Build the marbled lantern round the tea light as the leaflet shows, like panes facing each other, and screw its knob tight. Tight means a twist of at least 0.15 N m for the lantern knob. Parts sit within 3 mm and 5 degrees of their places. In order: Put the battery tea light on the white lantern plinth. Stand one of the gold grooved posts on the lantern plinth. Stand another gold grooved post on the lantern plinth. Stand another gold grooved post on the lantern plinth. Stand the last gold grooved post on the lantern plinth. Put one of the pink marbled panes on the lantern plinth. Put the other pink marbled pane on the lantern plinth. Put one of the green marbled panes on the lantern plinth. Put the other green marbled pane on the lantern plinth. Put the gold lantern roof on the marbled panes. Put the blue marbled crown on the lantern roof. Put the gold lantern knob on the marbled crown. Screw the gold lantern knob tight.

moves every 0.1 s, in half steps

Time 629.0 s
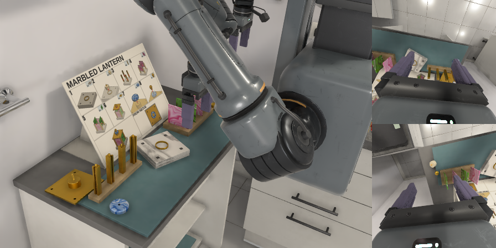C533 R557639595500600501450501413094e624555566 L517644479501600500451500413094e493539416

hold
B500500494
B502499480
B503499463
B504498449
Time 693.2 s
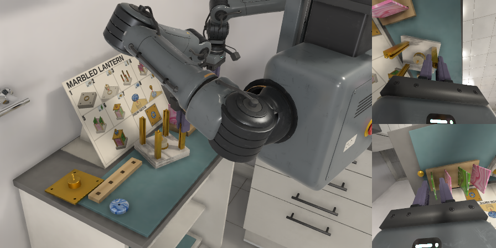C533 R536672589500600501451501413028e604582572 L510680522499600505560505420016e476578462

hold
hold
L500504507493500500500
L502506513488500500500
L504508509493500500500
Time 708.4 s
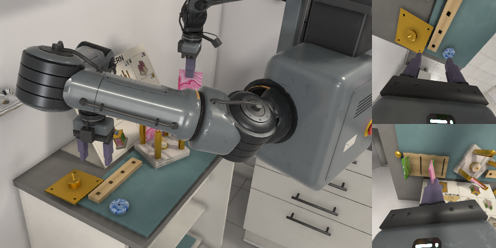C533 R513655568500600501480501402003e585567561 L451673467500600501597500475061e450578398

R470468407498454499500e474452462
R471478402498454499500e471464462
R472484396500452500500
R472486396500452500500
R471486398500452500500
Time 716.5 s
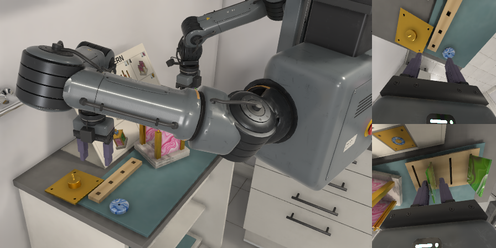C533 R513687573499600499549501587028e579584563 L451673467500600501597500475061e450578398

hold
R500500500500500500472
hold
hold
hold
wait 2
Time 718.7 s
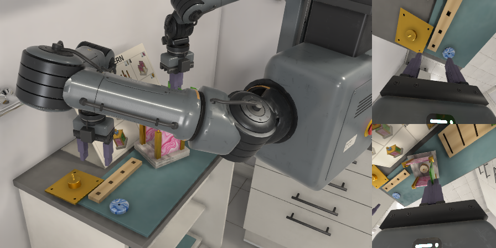C533 R502653533499600500580501560003e572562549 L451673467500600501597500475061e450578398

R496510491
hold
R499502502
hold
hold
R503502499
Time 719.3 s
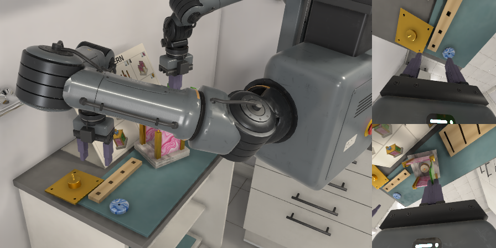C533 R501655532499600499580501559003e571563549 L451673467500600501597500475061e450578398

R504504500502500501500
R503504502
R502504501
R500510500
R498514499
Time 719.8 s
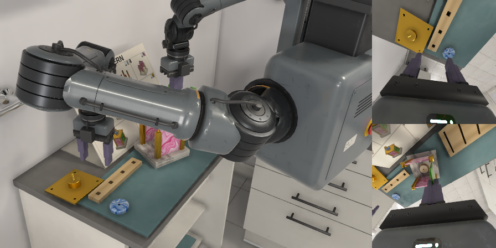C533 R502656533499600500580501559003e571563550 L451673467500600501597500475061e450578398

R498510499
R500504500
hold
hold
R502524501
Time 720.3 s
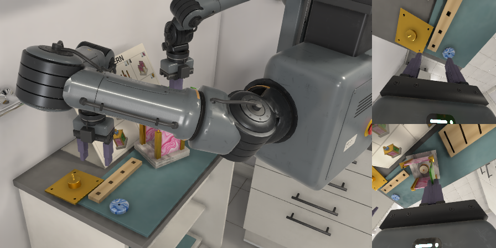C533 R502658533499600500580501559003e571564550 L451673467500600501597500475061e450578398

R502552501
R500568500
R497572501
R498568499
R499558497
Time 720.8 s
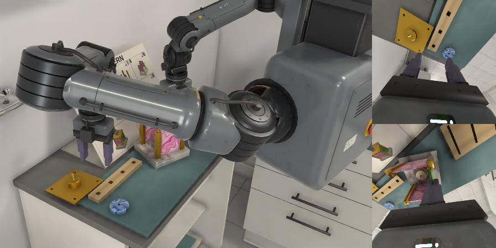C533 R502677532499600500580501559003e567575552 L451673467500600501597500475061e450578398

R499542497
R498526499
R498512499e497504498
R500504500e499496497
hold
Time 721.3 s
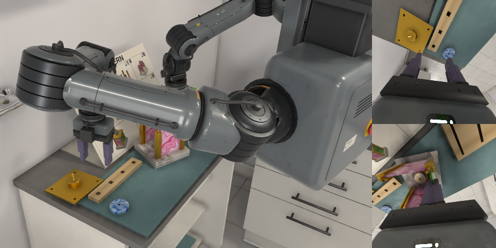C533 R502682532499600500580501559003e565578552 L451674467500600501597500475061e450578398

hold
R500504500499500502525
hold
hold
hold
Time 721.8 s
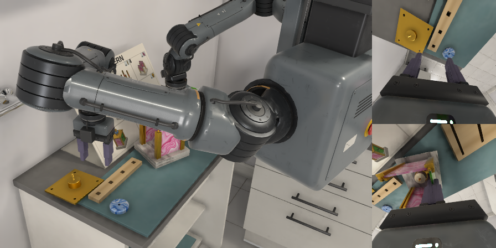C533 R502682532499600500580501559005e566578552 L451673467500600501597500475061e450578398

hold
hold
hold
hold
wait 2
R500472500
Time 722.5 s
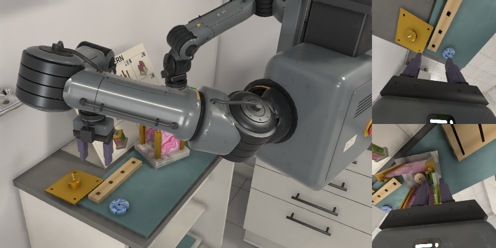C533 R502682532499600500580501559028e566578552 L451673467500600501597500475061e450578398

R503448506
R513452533501494498500
R525468561501488498500
R533482579500486500500
R537494584498484499500
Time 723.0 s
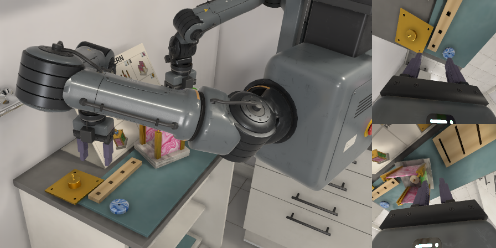C533 R506672544499600500576501565028e574572556 L451673467500600501597500475061e450578398

R534502589498482499500e538494522
R530506593500482500500
R531510594500484500500e534514524
R534510593500484500500e536530530
R535510592500482500500e533530526
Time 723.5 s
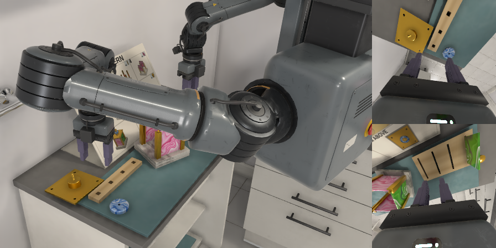C533 R516673570499600499564501577028e584574563 L451673467500600501597500475061e450578398

R533510591502482501500e526522519
R534512589503484499500e521524516
R533512583500484500500e514522512
R530510573500486500500e509516508
R521504556502490501500e506512506
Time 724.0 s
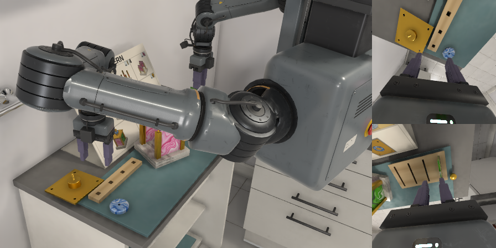C533 R525676593499600499551501586028e590580567 L451674467500600501597500475061e450579398

R513504530500494500500e502510504
hold
hold
hold
R499520502
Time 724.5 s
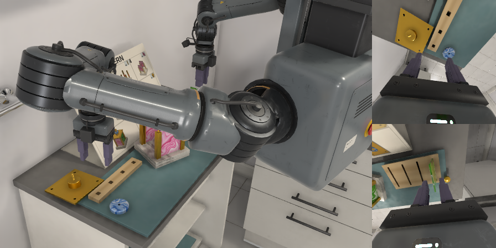C533 R526677597499600499549501587028e590581568 L451673467500600501597500475061e450578398

R500542504503502499500
R501546503e494540506
R499538502500500500500
R501526503
R499512502
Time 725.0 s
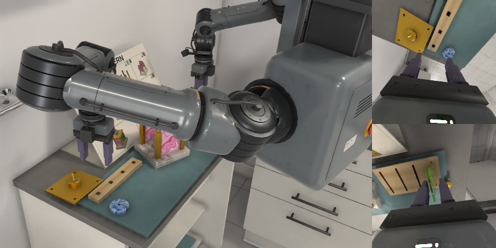C533 R526687598500600499549501587028e589589568 L451673467500600501597500475061e450578398

R500504500
hold
hold
R500500500500500500472
hold
hold
